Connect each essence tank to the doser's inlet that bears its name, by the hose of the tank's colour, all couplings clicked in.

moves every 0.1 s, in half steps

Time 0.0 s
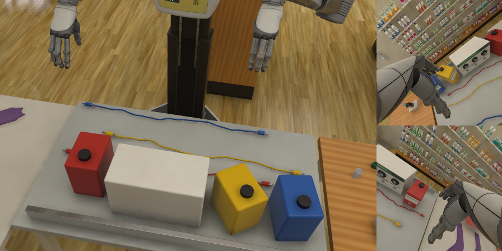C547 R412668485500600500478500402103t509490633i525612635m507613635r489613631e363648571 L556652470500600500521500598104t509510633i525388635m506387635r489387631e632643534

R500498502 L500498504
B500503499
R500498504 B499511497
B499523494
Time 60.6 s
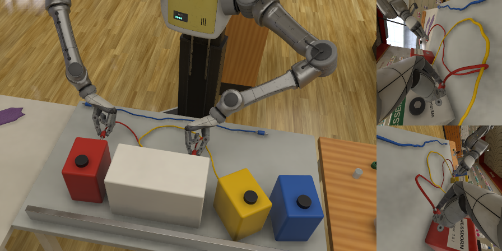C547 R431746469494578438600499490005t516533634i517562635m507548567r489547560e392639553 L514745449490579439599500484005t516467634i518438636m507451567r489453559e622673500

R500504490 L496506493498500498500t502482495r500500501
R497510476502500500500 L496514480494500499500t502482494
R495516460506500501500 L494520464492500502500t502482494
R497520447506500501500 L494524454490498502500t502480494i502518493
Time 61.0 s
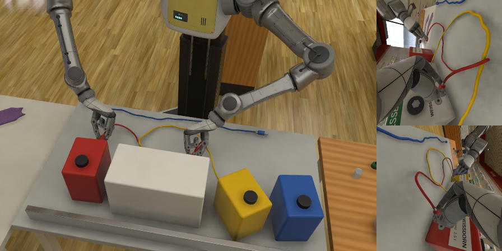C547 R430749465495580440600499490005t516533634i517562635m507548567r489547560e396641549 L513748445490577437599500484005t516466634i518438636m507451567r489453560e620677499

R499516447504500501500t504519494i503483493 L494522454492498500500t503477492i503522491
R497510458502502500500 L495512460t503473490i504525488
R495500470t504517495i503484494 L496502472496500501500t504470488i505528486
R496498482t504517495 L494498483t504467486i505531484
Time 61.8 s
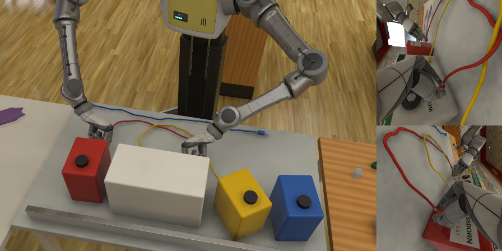C547 R430751453495581442599499490005t516533634i518562635m507548567r489547560e403646541 L512752435490574434599500485005t516466634i517438635m507451567r489453560e615681498

Lt502482494i503516494
Lt502483495
Lt502483495
hold
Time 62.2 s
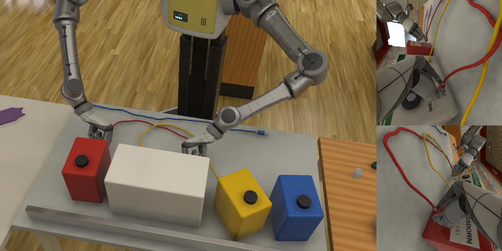C547 R430751453494581442599499490005t516533634i518562635m507548567r489547560e403646541 L512752435490574434599500485006t516467634i518438636m507452567r489453560e615681498

Lt502482495r500500501
Lt502482495
hold
hold
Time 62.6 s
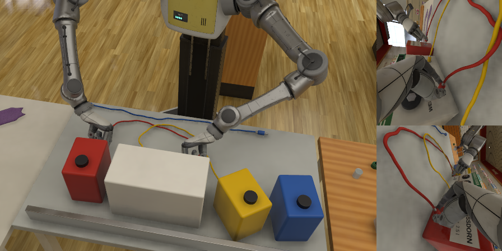C547 R429751453494581442599499490005t516533634i518562635m507548567r489547560e403646541 L512752435490574434599500485005t516466634i518438636m507452567r489453560e615681498

Rt504517495
Rt504517495
R500498498t504517495 L499500496
R498498492500502500500t505517495 L498502490502502500500
R497498488t505517495 L495502489
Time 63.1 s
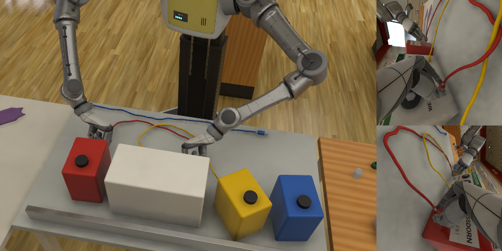C547 R429751452494581442599499489005t516533634i518562635m507548567r489547560e404646541 L512752433490574434599500484005t516466634i518438636m507452567r489453560e615681497

R498498490500502500500t505517495 L495498489500500500500
R499498496t505517495 L497498495
Rt505517495
Rt505517495
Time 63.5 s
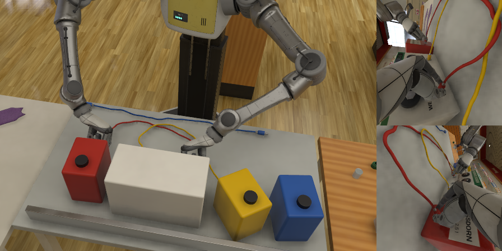C547 R429751451494581442599499488005t516533634i518562635m507548567r489547560e405647540 L511752431490575434599500484005t516466634i518438636m507452567r489453560e613680496

Rt505517495
Rt505517495
Rt505517495 L500498502
Rt505517495
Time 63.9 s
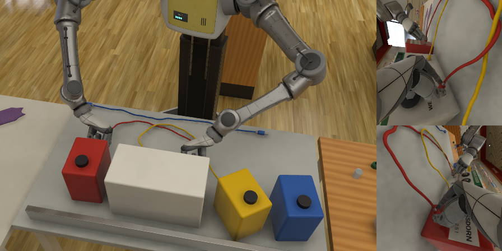C547 R429751450494581442599499488005t516533634i518562635m507548567r489547560e405647540 L511752431490575434599500484005t516466634i518438636m507452567r489453560e613681496

Rt505517495
Rt505517495
Rt505516495
Rt505516495
Rt505517495 L498498500
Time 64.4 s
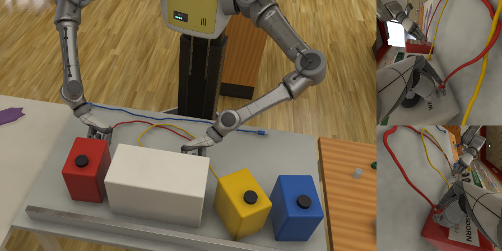C547 R429751450494581442599499488005t516533634i518562635m507548567r489547560e405647540 L511752431490575434599500484005t516466634i518438636m507452567r489453560e613680496

R498498500t505516496 L498496498
R497498497t505516496 L497496497
R498498490t505518495i502483493 L497496497t503479492i503519492
R497498484t506522493i503479491 L496496493t504475491i504523490
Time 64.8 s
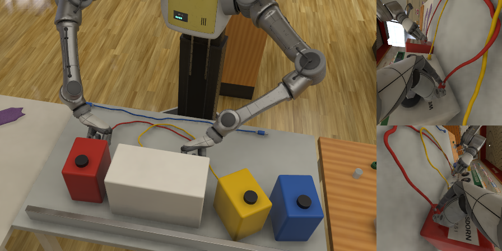C547 R429751449494581442599499488005t516534634i517562635m507548567r489547560e406648539 L511752431490575434599500484005t516466634i518438636m507452567r489453560e613680496

R498498480t506526491i504476489 L497496486t504471489i505526488
R497498478t507529489i506473487 L496496482t504468487i506529486
R495496477t507532487i506470485 L494498483t505465484i507532483
R496498480t507535484i506467482 L496498480t505464483i507534482
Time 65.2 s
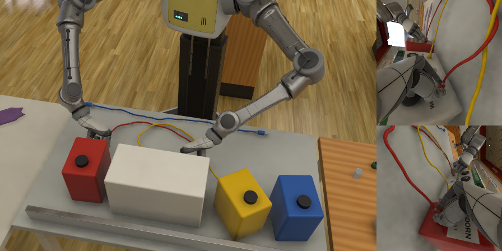C547 R429751447494582442599499489004t516534634i517561635m507548567r489547560e408650538 L511752429490575434599500484004t516465634i517439635m507452567r489453560e611679495

Rt504535485i507466482 L495498479t505464484
R498496492t504535485 L496498480t505465484
R500496500t504534485 Lt504465484i507535481
R500498500t504535484 L498498492t504465484
